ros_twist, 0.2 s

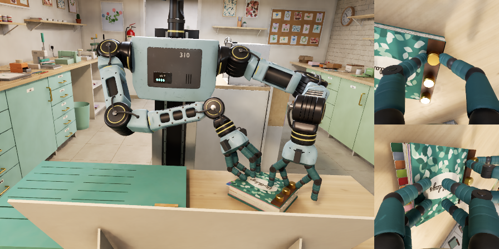R 390 247 59, 39 51 -77, 47 61 64, 14, tips 19 -15 131, 19 15 131, -19 15 131, -19 -15 131. L 451 353 57, 1 0 -100, 52 85 1, 13, tips 19 10 131, 19 -20 134, -19 -56 131, -19 56 131. Base. Camera 1062 39 441, -94 2 -33, 0 100 4

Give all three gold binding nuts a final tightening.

right_twist: {linear: {x: 0.000, y: 0.000, z: 0.000}, angular: {x: 0.00, y: 0.00, z: 0.00}}
right_gripper: {position: 0.028}
right_thumb: {thumb_x: 0.000, thumb_y: 0.000, thumb_z: 0.000}
right_index: {index_x: 0.000, index_y: 0.000, index_z: 0.000}
right_middle: {middle_x: 0.000, middle_y: 0.000, middle_z: 0.000}
right_ring: {ring_x: 0.000, ring_y: 0.000, ring_z: 0.000}
left_twist: {linear: {x: 0.000, y: 0.000, z: 0.000}, angular: {x: 0.00, y: 0.00, z: 0.00}}
left_gripper: {position: 0.000}
left_thumb: {thumb_x: 0.000, thumb_y: 0.000, thumb_z: 0.000}
left_index: {index_x: 0.000, index_y: 0.000, index_z: 0.000}
left_middle: {middle_x: 0.000, middle_y: 0.000, middle_z: 0.000}
left_ring: {ring_x: 0.000, ring_y: 0.000, ring_z: 0.000}
cmd_vel: {linear: {x: 0.000, y: 0.000}, angular: {z: 0.00}}
